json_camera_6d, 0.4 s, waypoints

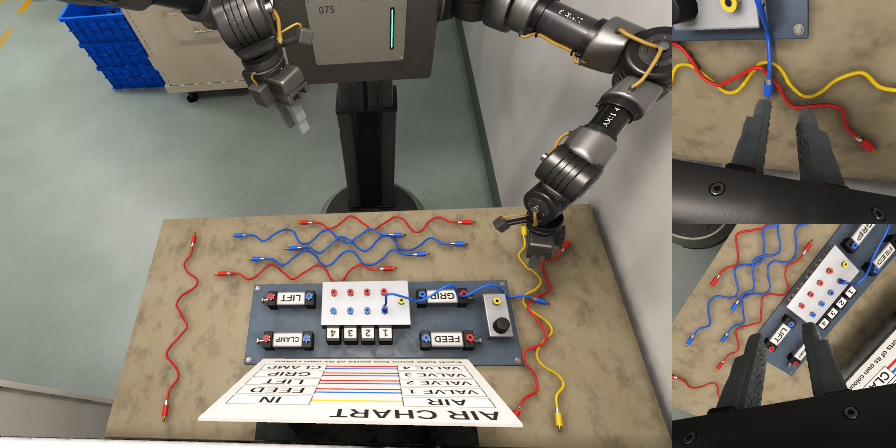R -77 -191 751, 30 57 76, 73 38 -57, 30. L 464 81 925, 21 64 74, 33 -76 56, 22. Base. Camera 1048, -11 -49 -87
{"right": {"position": [-0.077, -0.191, 0.751], "rotation": [0.612, -0.730, 0.305, 0.731, 0.375, -0.570], "gripper": 0.030}, "left": {"position": [0.464, 0.081, 0.925], "rotation": [-0.922, -0.122, 0.368, 0.326, -0.758, 0.565], "gripper": 0.022}, "base": [0.000, 0.000, 0.000]}

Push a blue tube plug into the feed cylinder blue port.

{"right": {"position": [-0.078, -0.189, 0.752], "rotation": [0.609, -0.733, 0.304, 0.734, 0.375, -0.566], "gripper": 0.030}, "left": {"position": [0.503, 0.149, 0.933], "rotation": [-0.834, 0.038, 0.550, 0.258, -0.854, 0.451], "gripper": 0.022}, "base": [0.000, 0.000, 0.001]}
